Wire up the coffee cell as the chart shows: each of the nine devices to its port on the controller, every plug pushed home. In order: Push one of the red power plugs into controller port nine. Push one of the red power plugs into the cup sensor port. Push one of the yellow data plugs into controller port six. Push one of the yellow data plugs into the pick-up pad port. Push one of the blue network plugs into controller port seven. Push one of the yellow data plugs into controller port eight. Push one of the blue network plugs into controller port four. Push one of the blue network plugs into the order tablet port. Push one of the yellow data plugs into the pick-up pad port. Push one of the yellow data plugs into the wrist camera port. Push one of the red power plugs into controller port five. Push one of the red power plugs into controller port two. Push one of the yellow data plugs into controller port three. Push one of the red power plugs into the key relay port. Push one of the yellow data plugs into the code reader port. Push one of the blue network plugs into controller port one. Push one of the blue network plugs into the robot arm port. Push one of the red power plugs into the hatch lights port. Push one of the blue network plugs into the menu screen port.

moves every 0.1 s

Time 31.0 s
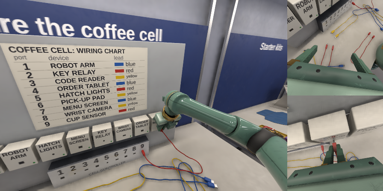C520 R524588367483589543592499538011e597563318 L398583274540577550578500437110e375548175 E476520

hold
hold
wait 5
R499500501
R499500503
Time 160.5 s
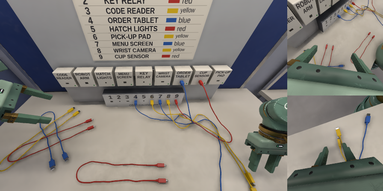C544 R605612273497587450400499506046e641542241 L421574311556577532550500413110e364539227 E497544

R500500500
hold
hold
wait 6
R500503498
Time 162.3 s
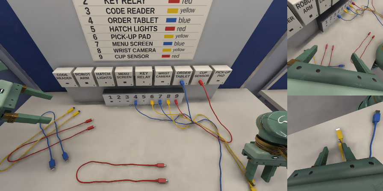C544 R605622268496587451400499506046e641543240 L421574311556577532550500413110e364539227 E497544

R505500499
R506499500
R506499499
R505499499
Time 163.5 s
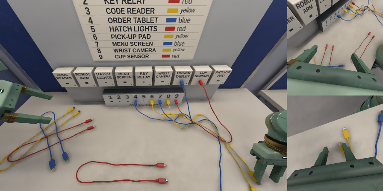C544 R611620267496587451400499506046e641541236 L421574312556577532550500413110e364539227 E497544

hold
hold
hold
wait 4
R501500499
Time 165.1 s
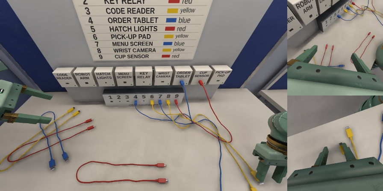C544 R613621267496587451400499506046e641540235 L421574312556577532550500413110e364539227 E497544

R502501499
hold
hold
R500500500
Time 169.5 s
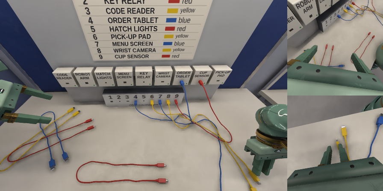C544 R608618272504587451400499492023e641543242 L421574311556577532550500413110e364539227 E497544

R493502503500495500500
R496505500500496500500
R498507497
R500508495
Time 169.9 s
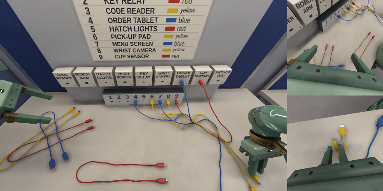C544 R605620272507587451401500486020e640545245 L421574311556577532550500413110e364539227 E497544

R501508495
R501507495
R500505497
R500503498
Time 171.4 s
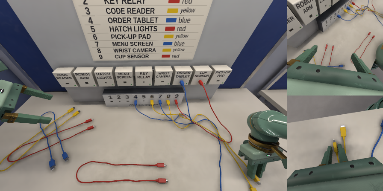C544 R606624270507587451401499486020e640545244 L421574311556577532550500413110e364539227 E497544

R500500499500500500480
hold
hold
hold
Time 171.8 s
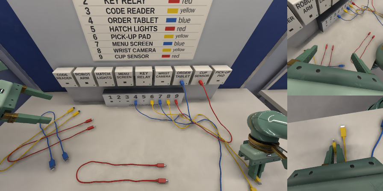C544 R606624270507587451401499486009e640545244 L421574311556577532550500413110e364539227 E497544

hold
hold
R500497500500502500500
R499494500500504500500
R499490500500506500500
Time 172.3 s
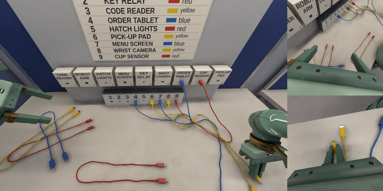C544 R605622270505587451401500490009e640545244 L421574311556577532550500413110e364539227 E497544

R499487500500509500500
R499485502500513500500
R498486504499515500500
R498488506499518500500
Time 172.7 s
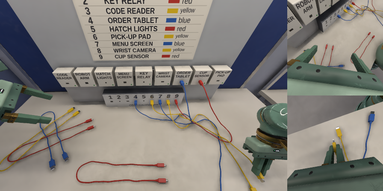C544 R605616271495587450400500509009e641542241 L421574312556577532550500413110e364539227 E497544

R498491508500519500500
R499493509500519500500
R499494510500519500500
R498495511500520500500
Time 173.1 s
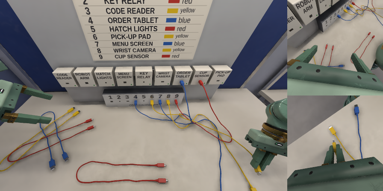C544 R604613276481587454407500537009e641541239 L421574311556577532550500413110e364539227 E497544

R498494511500520500500
R498494511500519500500
R498494512500519500500
R498494512500520500500
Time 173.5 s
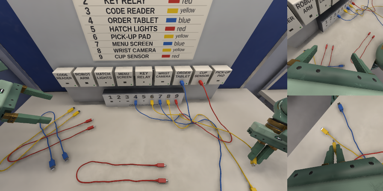C544 R603611281469586461422500562009e641540237 L421574311556577532550500413110e364539227 E497544

R499495511500520500500
R499495511501520500500
R499494512501519500500
R500494512500519500500
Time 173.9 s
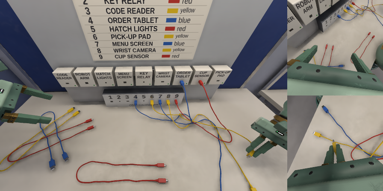C544 R603609286459587472443500582009e641539235 L421574312556577532550500413110e364539227 E497544

R500494512499519499500e501501495
R499493513498519499500
R499492513498518499500
R500492512498517499500
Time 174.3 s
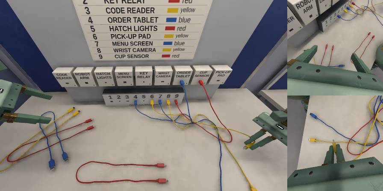C544 R603606291454587482468503595009e641538233 L421574311556577532550500413110e364539227 E497544

R500493512497517499500
R500493512497517499500
R500492512497517500500
R500492512497518500500
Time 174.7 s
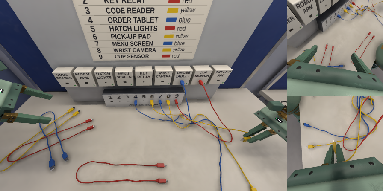C544 R603602296451586490493508599009e641538233 L421574311556577532550500413110e364539227 E497544

R500492512497518500500
R500492512497517500500
R500492512497517500500
R500492512497517500500
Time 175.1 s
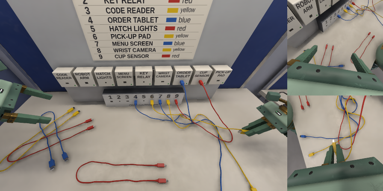C544 R603599302449586498519513597009e641537233 L421574311556577532550500413110e364539227 E497544

R500492512498517501500
R500492513498518501500
R500492513497518501500
R500493512497517501500
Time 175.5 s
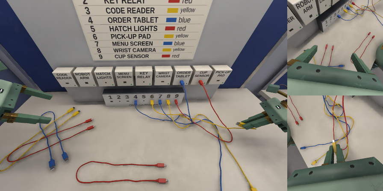C544 R603596307449586508543517589009e641537232 L421574311556577532550500413110e364539227 E497544

R500492513498517502500
R501492513498517502500
R501492512498518502500
R500492512498518502500
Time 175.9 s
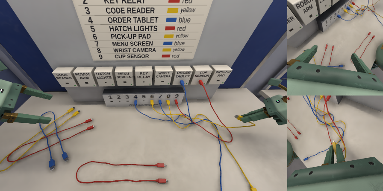C544 R603593313450585519564522573009e641536232 L421574311556577532550500413110e364539227 E497544

R500492512498517502500
R500493512497516503500
R500493512496515504500
R499494511496514506500
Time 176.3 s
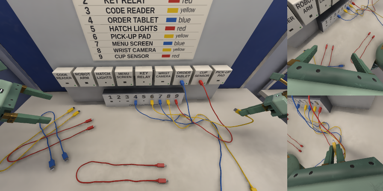C544 R603590318451583526578529556009e641536233 L421574311556577532550500413110e364539227 E497544

R499495510495512507500
R499494511495512507500
R498494511495511508500
R497495511496511509500
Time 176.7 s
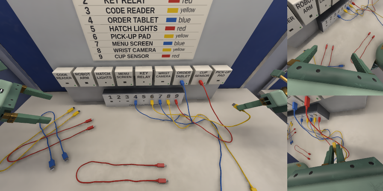C544 R602588323446580528582542539009e641537235 L421574311556577532550500413110e364539227 E497544

R498495510496511508500
R499496506498507505500
hold
hold
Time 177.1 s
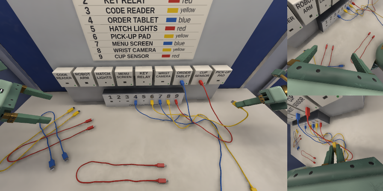C544 R602587325444577531582548531009e641538237 L421574311556577532550500413110e364539227 E497544

R500500500500500500500
R500500500e500504500 Le500499500
hold
R500499500500500500500
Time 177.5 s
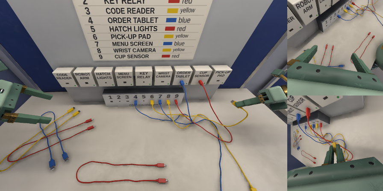C544 R601587325444577531582548531009e641539237 L421574311556577532550500413110e364539227 E497544

Re500506500 Le500499500
hold
R500498500
Re500506500 Le500500499
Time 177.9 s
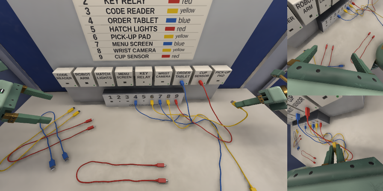C544 R602587325444577531582548530009e641541237 L421574312556577532550501413110e364539227 E497544

hold
hold
Re500506500 Le500499500
hold
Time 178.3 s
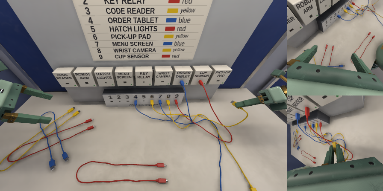C544 R602587325444577531582548530009e641543237 L421574311556577532550500413110e364539227 E497544

Re499508500
hold
Re499508500 Le500501500
Re499509500 Le500498500
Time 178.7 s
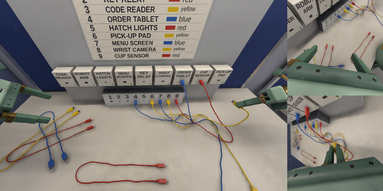C544 R602586325444577531582548531009e641545236 L421573311556577532550500413110e364539227 E497544

Re498510500
Le500500500
hold
hold
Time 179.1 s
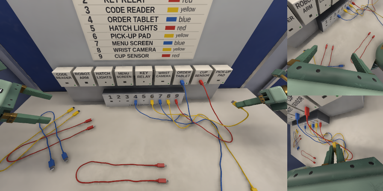C544 R602586325444577531582548530009e641549236 L421574311556577532550500413110e364539227 E497544

hold
hold
hold
hold
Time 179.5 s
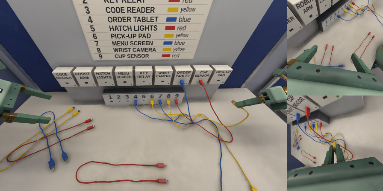C544 R602586325444577531582548530009e641549236 L421574311556577532550500413110e364539227 E497544

Re501493500
Re501489500
hold
Re501492500 Le500500500
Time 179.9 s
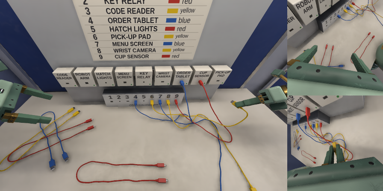C544 R602587325444577531582548531009e641547237 L421574312556577532550500413110e364539227 E497544

hold
Re501492500 Le500501500
hold
Re500494500 Le500501500
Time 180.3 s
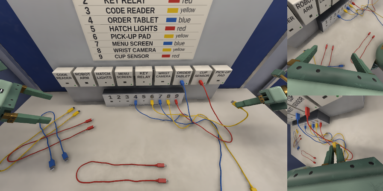C544 R602586325444577531582548531009e641544236 L421574311556577532550500413110e364539227 E497544

hold
Re500494500 Le500501500
hold
hold
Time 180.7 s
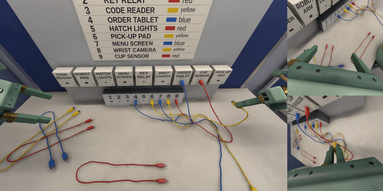C544 R602586325444577531582548531009e641541236 L421574311556577532550500413110e364539227 E497544

Re500494500 Le500501500
hold
hold
Re500494500 Le500501500
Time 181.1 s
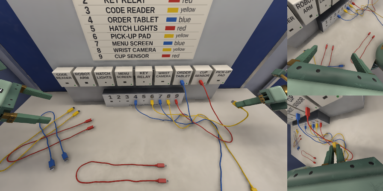C544 R602586325444577531582548531009e641540236 L421574311556577532550500413110e364539227 E497544

hold
Re500493501 Le500501500
hold
Re500492501 Le500500501
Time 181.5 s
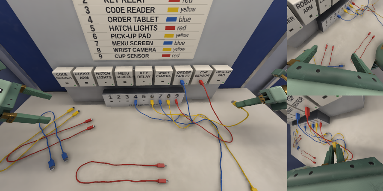C544 R602586325444577531582548531009e641537237 L421574311556577532550500413110e364540227 E497544

hold
Re499490501 Le500500501
Re499488501
Re499488501
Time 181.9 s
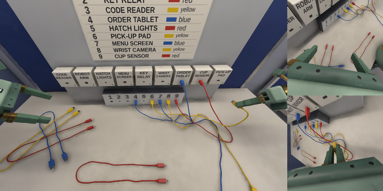C544 R601586325444577531582548531009e641533237 L421574311556577532550500413110e364540227 E497544

Re498487502
Re497484503 Le500499500
Re498486505
R500499501499501501500
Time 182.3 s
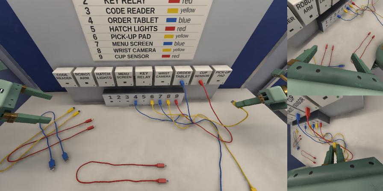C544 R602587325444577531582548530009e640528238 L421574312556577532550500413110e364540227 E497544

R499500502498502504500
R499498505498503506500
R499497506497503507500
R498497507497504508500
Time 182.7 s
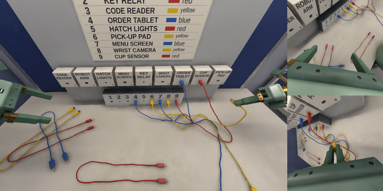C544 R601586328438573530579556525009e640532240 L421574311556577532550500413110e364540227 E497544

R498498507497505509500
R497497508497505510500
R497497508497505510500
R498497508497505510500
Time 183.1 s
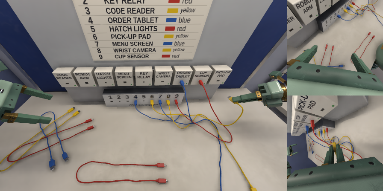C544 R600585331431565532571568516009e641538242 L421574311556577532550500413110e364540227 E497544

R498496508498505510500
R498496508498505510500
R498496509498505510500
R498496509499506511500e499518502
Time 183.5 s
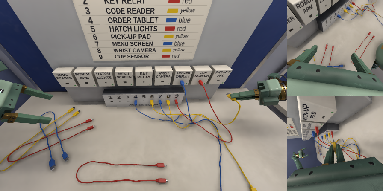C544 R599583335424555535561579509009e640543243 L421574311556577532550500413110e364540227 E497544

R499496508500506511500
R499497507499506511500e498522499
R498495509500506511500
R498497509500506511500e497523499
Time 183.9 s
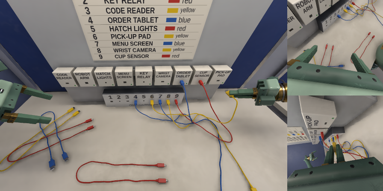C544 R598582338420542542548588504009e640552243 L421574311556577532550500413110e364540227 E497544

R498496509500506511500e496524500
R498497508500505511500
R497496508501503512500e493527503
R496497507501502513500 Le500497500
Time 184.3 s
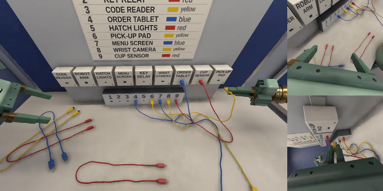C544 R597580342416528547532595501009e638561243 L421573311556577532550500413110e364539227 E497544

R496497506500501513500e487533507
R496497505500500513500e484535508
R496499506500500514500e484534509
R497497507501500514500e484528510
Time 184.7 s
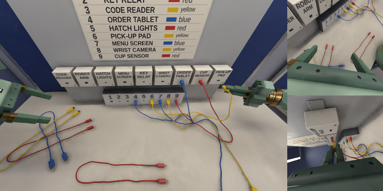C544 R596579344413511547513599501009e631575247 L421574311556577532550500413110e364539227 E497544

R497498507501500512500e484523510
R497497509501501509500
R498498511500501506500e489511512
R499499512
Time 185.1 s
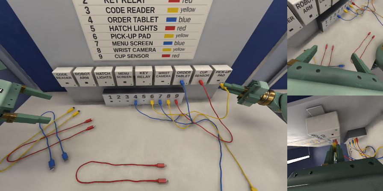C544 R595579349412500548501600502009e626583252 L421574311556577532550500413110e364540227 E497544

R499499510e492506512
R500499506
R500500503
R500500501
